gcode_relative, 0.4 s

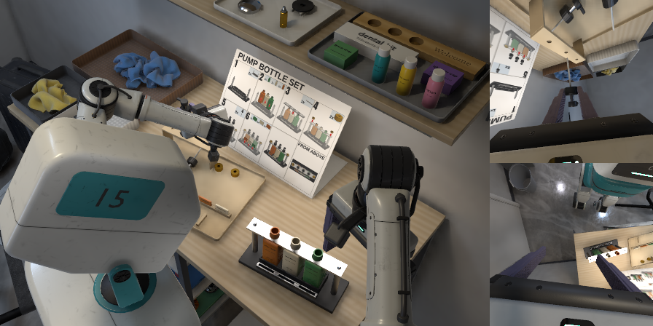R 396 -195 470, 0 0 -100, 0 100 0, 128. L 470 584 204, 7 90 -42, -100 8 0, 31. Base. Camera 16 -464 1226, 35 57 -74, 84 -54 -1

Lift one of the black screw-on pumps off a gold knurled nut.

T2 G91 G1 X-0.8 Y0.6 Z-1.6 A0.0 B0.0 C0.0 S24.7
